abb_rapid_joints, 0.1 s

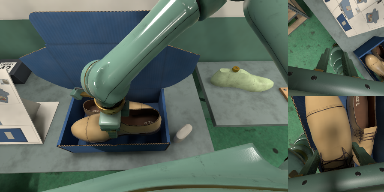R joints 114 1 -116 117 110 -64 49, 299 46 140, 1 10 -99, 98 -17 0, 77. L joints 58 132 -36 131 151 -98 -109, 235 456 357, 17 1 -99, 49 -87 8, 30. Torso joints 373. Base. Head -12 57. Camera 122 -14 546, 53 -11 -84, -20 -98 0
T_ROB_R: MoveAbsJ [113.7,0.9,-115.7,116.9,110.4,-63.9,49.1], vmax, fine, tool0;
T_ROB_R: g_MoveTo 77.3;
T_ROB_L: MoveAbsJ [58.2,131.9,-36.1,131.1,151.1,-98.1,-109.3], vmax, fine, tool0;
T_ROB_L: g_MoveTo 30.1;
Set_torso [373.4];
Set_base [0.0,0.0,0.0];
Set_head [-11.6,57.3];

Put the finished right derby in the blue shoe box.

T_ROB_R: MoveAbsJ [110.7,-0.3,-118.1,116.2,105.5,-62.3,50.8], vmax, fine, tool0;
T_ROB_R: g_MoveTo 67.4;
T_ROB_L: MoveAbsJ [58.3,131.9,-36.2,131.1,151.1,-98.1,-109.3], vmax, fine, tool0;
Set_base [0.0,-0.2,0.0];
Set_head [-11.7,57.2];
